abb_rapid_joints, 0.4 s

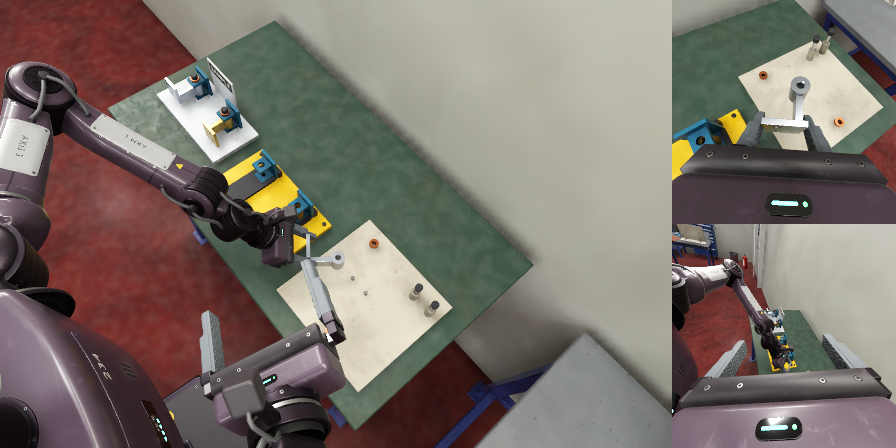R joints 71 46 -8 144 -77 17 -75, 319 -19 1462, 31 88 -36, 93 -20 30, 110. L joints 81 65 -115 119 -16 -25 -92, 494 150 1018, 56 -37 -74, -55 -83 0, 54. Torso joints 888. Camera 289 -165 1929, 28 33 -90, 81 -59 4
T_ROB_R: MoveAbsJ [70.6,46.1,-7.8,144.2,-76.8,17.2,-75.5], vmax, fine, tool0;
T_ROB_R: g_MoveTo 110.0;
T_ROB_L: MoveAbsJ [80.7,64.9,-114.9,119.2,-16.1,-25.5,-91.7], vmax, fine, tool0;
T_ROB_L: g_MoveTo 53.8;
Set_torso [887.8];

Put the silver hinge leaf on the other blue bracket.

T_ROB_R: MoveAbsJ [70.6,46.1,-7.8,144.2,-76.9,17.2,-75.5], vmax, fine, tool0;
T_ROB_L: MoveAbsJ [78.0,82.6,-115.5,124.6,-11.8,-25.9,-94.7], vmax, fine, tool0;
T_ROB_L: g_MoveTo 43.8;
